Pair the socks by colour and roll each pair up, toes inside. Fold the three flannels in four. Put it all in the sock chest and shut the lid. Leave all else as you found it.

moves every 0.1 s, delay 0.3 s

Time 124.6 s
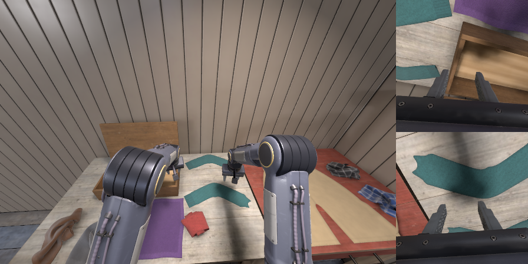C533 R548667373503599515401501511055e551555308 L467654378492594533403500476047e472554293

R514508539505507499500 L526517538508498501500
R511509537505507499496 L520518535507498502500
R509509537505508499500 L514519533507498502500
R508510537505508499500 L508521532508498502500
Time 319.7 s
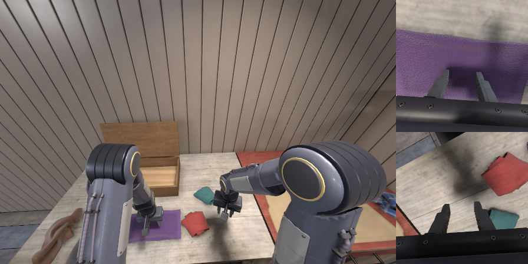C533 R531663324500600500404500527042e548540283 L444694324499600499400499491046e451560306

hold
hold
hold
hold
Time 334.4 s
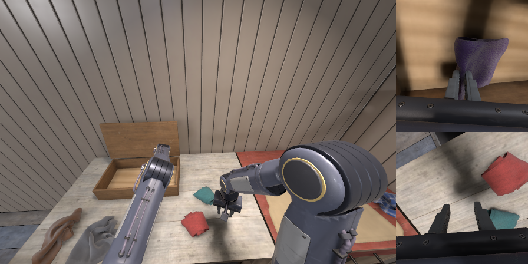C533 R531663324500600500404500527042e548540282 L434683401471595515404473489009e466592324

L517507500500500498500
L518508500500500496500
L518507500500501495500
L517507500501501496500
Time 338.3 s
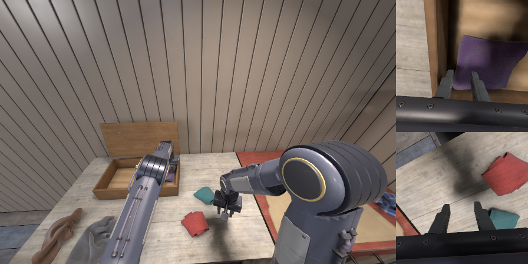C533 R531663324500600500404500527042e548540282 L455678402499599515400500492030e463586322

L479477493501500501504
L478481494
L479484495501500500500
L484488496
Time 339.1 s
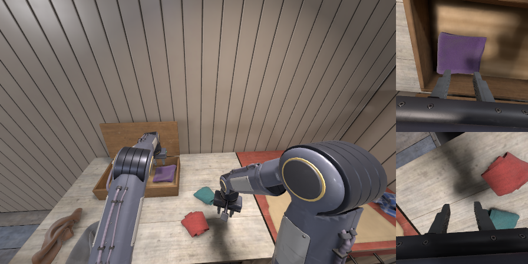C533 R531663324500600500404500527042e548540282 L439659396499598518400500492039e455571315

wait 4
L501499499
hold
hold
hold
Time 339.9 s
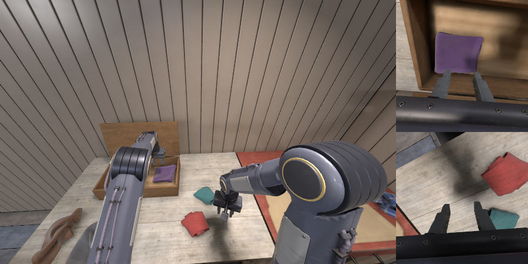C533 R531663324500600500404500527042e548540282 L438658396499598517400500492039e454571315

L494496494e501497498
L487492487499500500500
L479486479498500500500
L472484473497500500503
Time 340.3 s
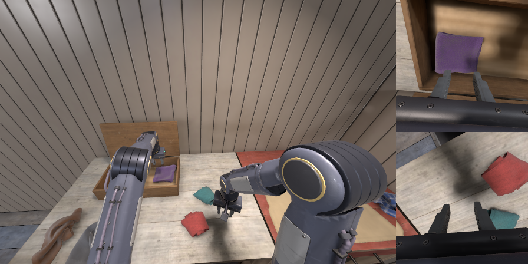C533 R531663324500600500404500527042e548540282 L438658396499599517400500492039e454571315

L469483471497500500500
L469485470497500500500
L469487469497500500500
L470490468497500500500
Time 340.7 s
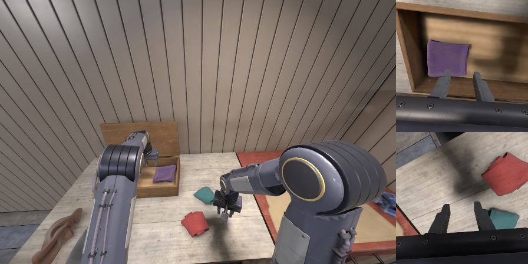C533 R531663324500600500404500527042e548540283 L428653387499599514400500492039e451565310

L470492468497500500500
L470493468497500500500
L469493467496500500500
L470494467496500500500e488493489
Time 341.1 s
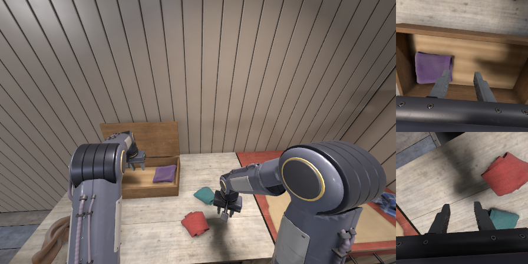C533 R531663324500600500404500527042e548540283 L415648374499599510400500493042e444558303

L469495467496500500500e488494489
L470495467497500500500e487494488
L473496469497500500500
L477498473497500500500
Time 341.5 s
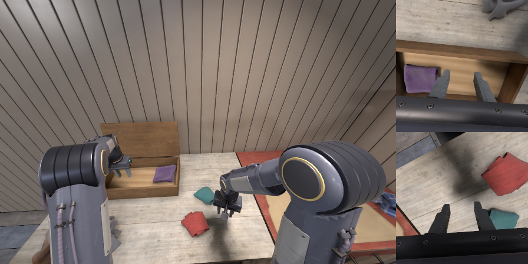C533 R531663324500600500404500527042e548540283 L402646361499600505400500493042e438553297

L482499479
L488499485499500500500
L495498492499500500500
L499499497
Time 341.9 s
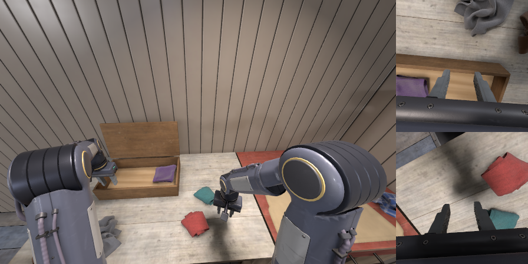C533 R531663324500600500404500527042e548540283 L391645349500600501400500493042e433551292

hold
hold
L498502493
L495505485
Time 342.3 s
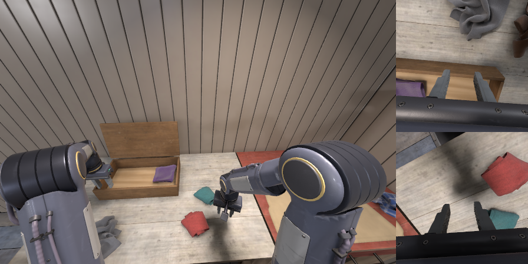C533 R531663324500600500404500527042e548540283 L389645346500600500400500493042e431550290

L491509475
L488512468
L487514465
L488513467
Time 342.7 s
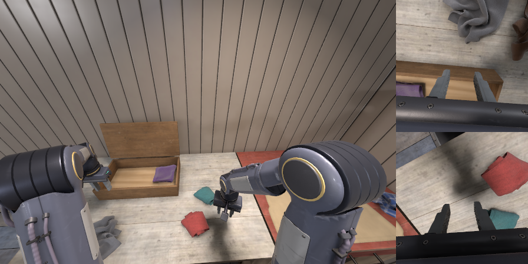C533 R531663324500600500404500527042e548540283 L387646342500600500400500493042e430550289

L488512469500499500500
L490510473
L493508479
L495505484
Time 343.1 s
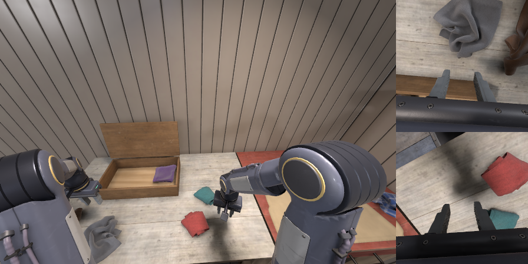C533 R531663325500600500404500527042e548540283 L382652329500600500400500493042e426547284

L498502492
hold
hold
hold
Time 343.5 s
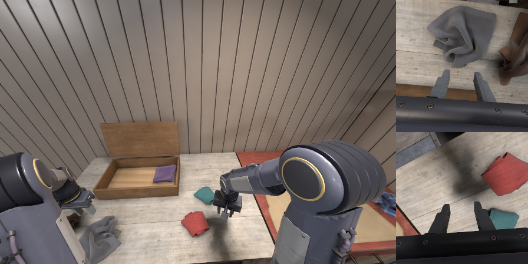C533 R531663325500600500404500527042e548540283 L378656321500600500400500492042e424547280

R495499499500497500500 L500500498500502500500
R488498500500493500500 L498500496500505500500e500501502
R479497500500488500500 L497501495500508500500
R473497500500484500500 L496503494500510500500
R470497499500482500500 L496503493500512500500
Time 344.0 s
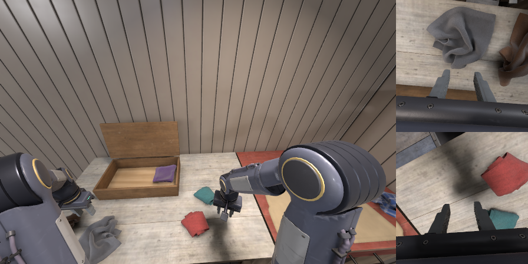C533 R530663325500600500403500526042e548540283 L378656320500600500400500493042e423547280

R469497499500482501500 L496503492500512500500
R470497498500483501500 L496503493500512500500
R471498499500483500500 L497503493500511500500
R470498499501483500500 L497503493500512500500
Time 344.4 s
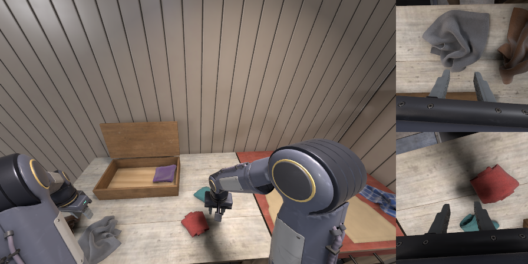C533 R520662325501600500400501504042e544541284 L377657318500600500400500507042e422547280

R470498498500483501500 L496504492500512500500
R471498498500483501500 L496504493500512500500
R471499498500482500500 L497504493500511500500
R471499498500482500500 L497503494500511500500
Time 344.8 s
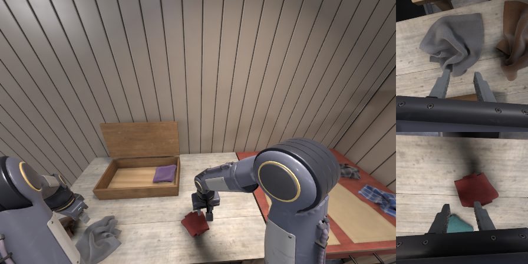C533 R507661325501600500402501479042e538542286 L375659316500600500403500524042e419547278

R470499497500482500500 L497503493500512500500
R471498497500483501500 L497504493500512500500
R471499497500483501500 L497504493500511500500
R472499498501483501500 L497504493501511501500
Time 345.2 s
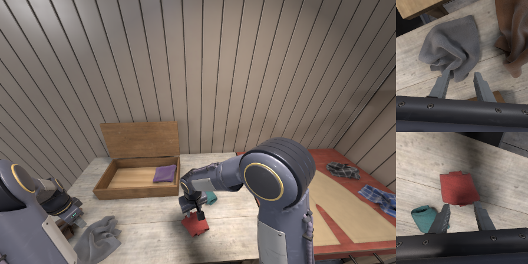C533 R494661324501600500411500455042e533544288 L373661313501600500409501540042e417548278

R471499497501483500500 L497504493501512501500
R472499497500483500500 L497504493500512500500
R472500497500483500500 L497504493500512500500
R472500497500483500500 L497504494500512500500
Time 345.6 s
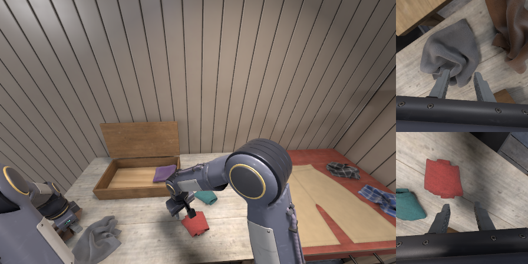C533 R481661323500600500425500433042e527547291 L371663310500600500417500556042e415549276

R472499497500482501500 L498504493500511500500
R471500496500482501500 L498505493500511500500
R472501496500483500500 L498505493500511500500
R472502496500483500500 L497505493500511500500
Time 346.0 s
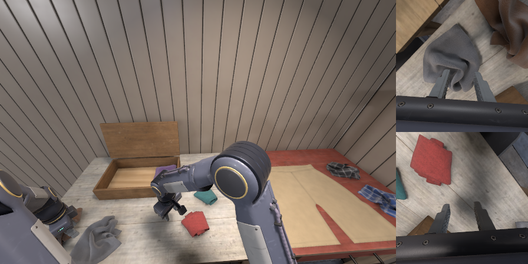C533 R469661322500600500444501417042e521551293 L370665308500600500428500569042e413549275

R472503496500483500500 L497505494500511500500
R472504495500483501500 L498505494500511500500
R473505494500483501500 L498505493500511500500
R473506493501483500500 L498505493500511500500
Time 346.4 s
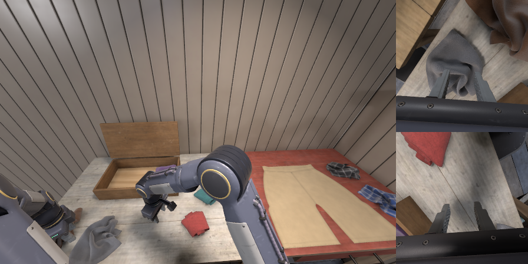C533 R456661321500600500468500405042e514556296 L368668305500600500441500580042e410550275

R472507493501482500500 L497505493500512500500
R472508493500482501500 L497505494500511501500
R473509493500482501500 L498505494500511501500
R473509493500483500500 L498506493500511500500
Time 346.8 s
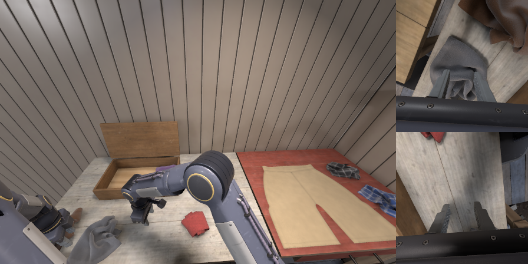C533 R444664319500600500493500400042e506562298 L367671303501600500455501589042e408551274

R473509492500483500500 L498506493501511500500
R472511491500483500500 L498506494501511500500
R473511491501483501500 L498506494500512500500
R473512491501482501500 L498506493500512500500
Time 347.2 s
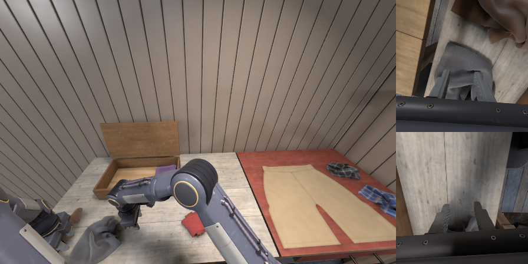C533 R432668316500600500519500402042e498570299 L365673300500600499470501595042e406553274

R474511492500483500500 L498506493500511500500
R473513490500483500500 L499506493500511500500e495505503
R473513491500483501500 L498507494500511500500
R476511491500484501500 L499506495500510500500
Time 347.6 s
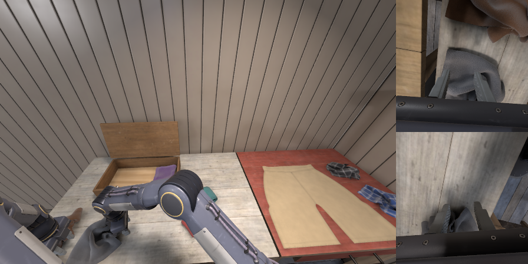C533 R420672313500600500543501410042e490580298 L364676298500600500487500599042e403554273

R479510492500486500500 L499505495500509500500
R485507494501490500500 L499503496500507500500
R491505496501493501500 L500502497500504500500
R496502498 L501500498500502500500
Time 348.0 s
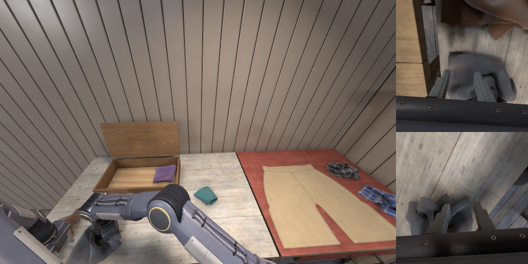C533 R409678310500600500564500423042e481592295 L363679296500600500503500600042e401556273

R499500499500499500500
L501499499
hold
R501500498
